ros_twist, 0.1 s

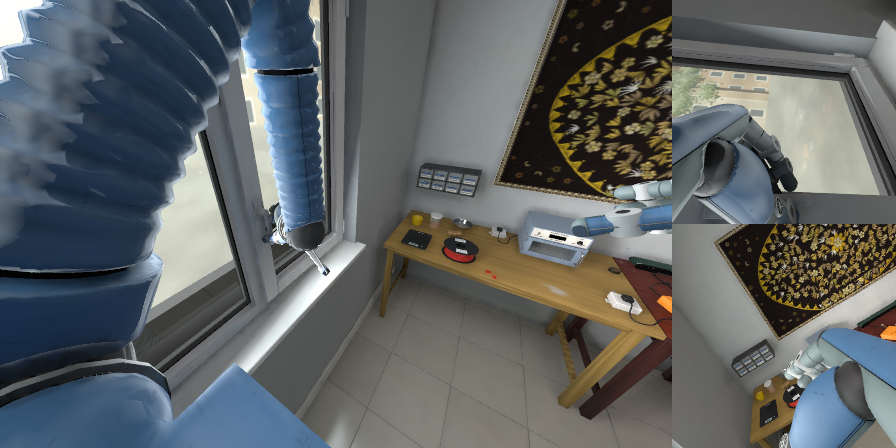R 577 -145 1479, 41 78 -47, 89 -46 2, 154, tips 26 -17 196, 37 167 198, 7 168 200, -22 168 194. L 508 568 1239, -9 81 -57, -93 -27 -24, 11, tips 24 -50 200, 40 -90 197, 11 -85 197, -18 -66 97. Camera 88 47 1628, 73 47 -49, 54 -84 0

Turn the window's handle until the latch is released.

right_twist: {linear: {x: 0.015, y: 0.005, z: -0.004}, angular: {x: 0.00, y: 0.00, z: 0.00}}
right_gripper: {position: 0.154}
right_thumb: {thumb_x: 0.000, thumb_y: 0.000, thumb_z: 0.000}
right_index: {index_x: 0.000, index_y: 0.000, index_z: 0.000}
right_middle: {middle_x: 0.000, middle_y: 0.000, middle_z: 0.000}
right_ring: {ring_x: 0.000, ring_y: 0.000, ring_z: 0.000}
left_twist: {linear: {x: 0.082, y: 0.004, z: 0.042}, angular: {x: -0.04, y: -0.64, z: -0.01}}
left_gripper: {position: 0.000}
left_thumb: {thumb_x: 0.000, thumb_y: 0.000, thumb_z: 0.000}
left_index: {index_x: 0.000, index_y: 0.000, index_z: 0.000}
left_middle: {middle_x: 0.000, middle_y: 0.000, middle_z: 0.000}
left_ring: {ring_x: 0.000, ring_y: -0.005, ring_z: -0.011}
